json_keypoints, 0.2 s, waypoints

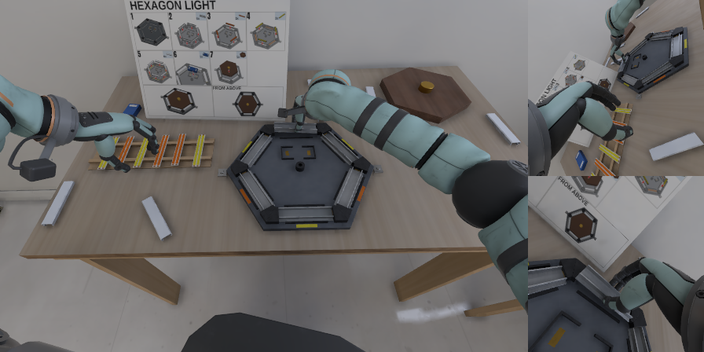R 645 49 42, 3 15 -99, 98 20 6, 20, tips 12 23 104, 17 56 105, 3 57 105. L 371 301 171, 4 -3 -100, -87 50 -5, 41, tips 12 -12 104, 18 -66 106, 4 -66 105. Base. Head 12 46. Camera 144 19 494, 57 14 -81, 21 -98 -3
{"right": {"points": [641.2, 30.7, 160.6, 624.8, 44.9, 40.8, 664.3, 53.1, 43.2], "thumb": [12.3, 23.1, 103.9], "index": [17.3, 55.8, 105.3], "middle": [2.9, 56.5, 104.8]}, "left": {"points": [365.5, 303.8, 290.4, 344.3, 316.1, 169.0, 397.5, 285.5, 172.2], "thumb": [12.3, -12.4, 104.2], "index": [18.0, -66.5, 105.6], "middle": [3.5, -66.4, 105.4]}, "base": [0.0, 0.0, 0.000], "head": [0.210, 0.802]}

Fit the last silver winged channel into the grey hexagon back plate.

{"right": {"points": [641.7, 30.6, 158.8, 632.6, 46.3, 39.5, 657.5, 51.5, 41.0], "thumb": [13.0, 28.8, 102.8], "index": [18.0, 52.6, 104.7], "middle": [3.1, 55.2, 104.4]}, "left": {"points": [365.5, 304.1, 290.3, 344.1, 316.5, 168.9, 397.7, 285.7, 172.1], "thumb": [12.4, -12.1, 104.2], "index": [17.9, -65.8, 105.6], "middle": [3.5, -67.0, 105.4]}, "base": [0.0, 0.1, 0.000]}
